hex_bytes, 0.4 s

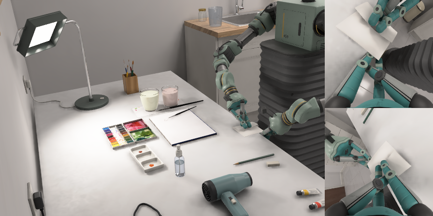R 321 726 1389, 28 59 -76, -37 80 48, 22, tips 0 34 130, 8 9 154, -10 5 154. L 392 760 1356, -40 69 61, 5 -64 76, 26, tips 0 -34 130, 12 -12 155, -11 -6 155. Camera 753, -3 41 91, 100 8 0

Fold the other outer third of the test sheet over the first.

8018017FF800801800D4B8008008008008008008008008008BF90F70F80D79479FCEC800800800800800800800800800
